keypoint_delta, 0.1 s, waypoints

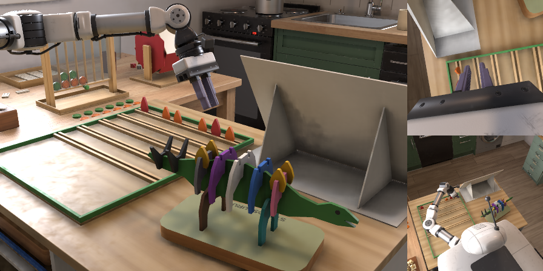R 17 351 1098, 36 88 -32, -65 -1 -76, 21. Base. Camera 487, 0 37 93, 100 0 0

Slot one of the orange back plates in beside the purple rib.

R522522539499503506500503505 B500500500
